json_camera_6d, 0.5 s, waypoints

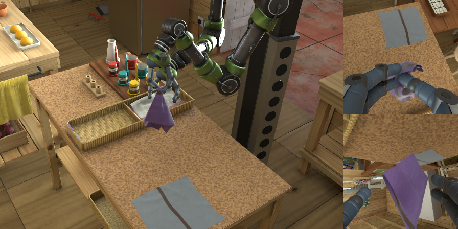R -40 -74 1731, -16 90 -40, 99 13 -12, 89, tips 0 -54 146, 12 52 147, -12 53 147. L -39 -93 1525, 10 99 10, -97 11 -20, 0, tips 0 5 142, 12 -7 144, -12 -7 144. Base. Camera 1183, 3 -79 -61
{"right": {"position": [-0.040, -0.074, 1.731], "rotation": [0.054, 0.414, 0.909, 0.985, 0.127, -0.116], "gripper": 0.089, "thumb": [0.000, -0.054, 0.146], "index": [0.012, 0.052, 0.147], "middle": [-0.012, 0.053, 0.147]}, "left": {"position": [-0.039, -0.093, 1.525], "rotation": [0.208, 0.075, -0.975, -0.973, 0.114, -0.198], "gripper": 0.000, "thumb": [0.000, 0.005, 0.142], "index": [0.012, -0.007, 0.144], "middle": [-0.012, -0.007, 0.144]}, "base": [0.000, 0.000, 0.000]}

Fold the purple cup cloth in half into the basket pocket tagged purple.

{"right": {"position": [-0.060, -0.063, 1.714], "rotation": [0.032, 0.420, 0.907, 0.999, 0.021, -0.045], "gripper": 0.076, "thumb": [0.000, -0.043, 0.146], "index": [0.012, 0.044, 0.147], "middle": [-0.012, 0.045, 0.147]}, "left": {"position": [-0.042, -0.093, 1.522], "rotation": [0.086, 0.095, -0.992, -0.996, 0.015, -0.085], "gripper": 0.000, "thumb": [0.000, -0.007, 0.136], "index": [0.012, 0.002, 0.140], "middle": [-0.012, 0.004, 0.139]}, "base": [0.000, 0.000, 0.000]}
